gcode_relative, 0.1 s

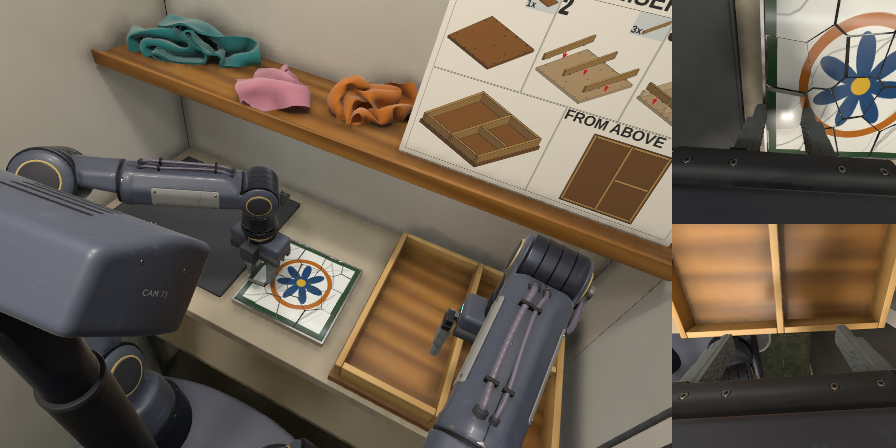R 279 -362 173, 0 0 -100, 0 -100 0, 110. L 361 63 38, 0 0 -100, -7 -100 0, 37. Base. Camera -87 -225 717, 68 21 -70, 41 -91 12

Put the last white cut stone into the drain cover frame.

T2 G91 G1 X0.0 Y0.1 Z-1.7 A0.0 B0.0 C0.0 S33.8
